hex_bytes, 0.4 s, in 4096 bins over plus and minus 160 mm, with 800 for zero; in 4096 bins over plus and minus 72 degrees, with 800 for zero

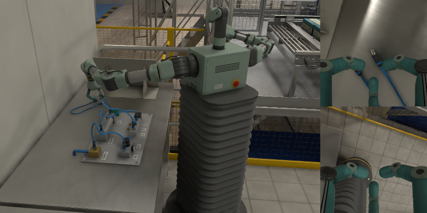R 438 724 2062, 6 98 16, 94 0 -33, 22, tips 0 -19 132, 17 10 133, -16 10 133. L -388 871 1796, 15 97 17, 74 0 -68, 32, tips 0 24 132, 21 -12 133, -21 -12 132. Base. Camera 912, 0 46 89, 100 0 0

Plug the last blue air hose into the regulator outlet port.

800800800800800800D7F8008008008008008008008008007EE80A847801807800C50800800800800800800800800800800800800
